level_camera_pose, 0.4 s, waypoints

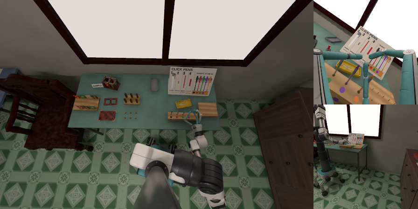R 297 1095 392, -17 0 98, 98 -5 17, 21, tips 0 -17 168, 14 8 168, -15 8 168. Base. Head 17 69. Camera 2039, 0 93 37, 100 0 0
R574774348483500598598495517021t500500500i500500500m500500500 B500500500 E500500

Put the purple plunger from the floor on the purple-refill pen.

R574766347452509587580464548021m500499500 E499500
